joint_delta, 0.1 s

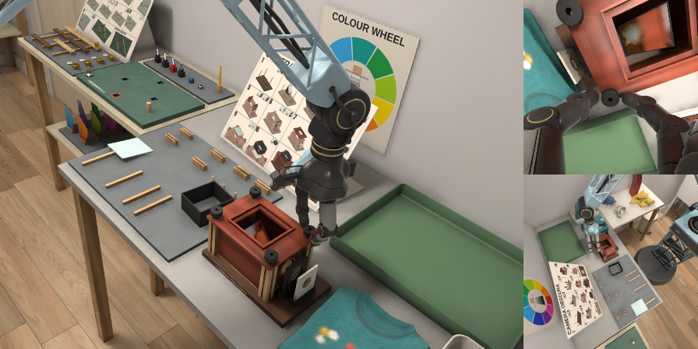R joints 42 44 15 94 -15 44 -84, 665 -382 142, -1 0 -100, 45 89 0, 31, tips 0 -29 176, 30 125 157, 0 26 178, -30 123 158. Torso joints 531. Camera 55 -749 768, 62 52 -59, 69 -72 10

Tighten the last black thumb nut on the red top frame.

R500502499500499497501501t500499500i500500499m500500500r500501499
